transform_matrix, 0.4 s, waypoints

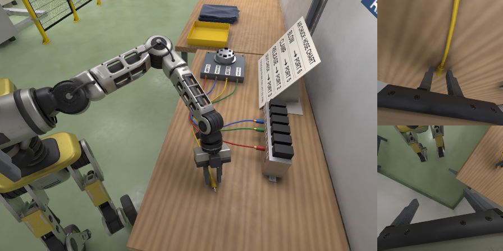R 335 65 391, 0 0 -100, 0 100 0, 110. L 370 507 24, 39 -16 -91, 37 93 0, 30. Base. Camera 605 272 665, -57 34 -75, 53 85 -1
right matrix: -1.000 0.000 0.000 0.335 0.000 1.000 0.000 0.065 0.000 0.000 -1.000 0.391; gripper: 0.110
left matrix: -0.843 0.366 0.393 0.370 0.330 0.931 -0.159 0.507 -0.424 -0.004 -0.906 0.024; gripper: 0.030
base: 0.000 0.000 0.000

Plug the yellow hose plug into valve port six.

left matrix: -0.843 0.366 0.395 0.374 0.330 0.931 -0.157 0.507 -0.425 -0.001 -0.905 0.016
